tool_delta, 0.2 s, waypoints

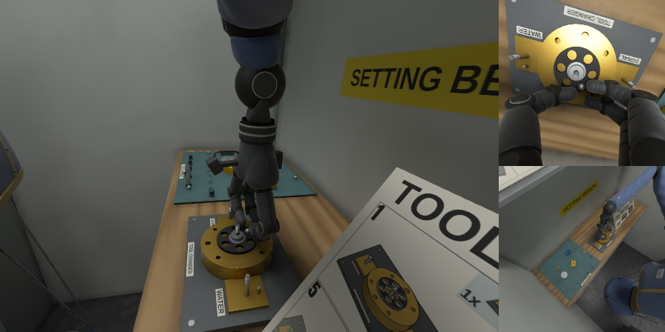R 17 272 363, 0 100 0, -37 0 93, 12, tips 0 -19 158, 15 16 160, -15 16 160. Camera 328, 2 37 93, 100 -5 0

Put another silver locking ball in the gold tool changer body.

R500505490500500499501t500500500i500502500m500502500
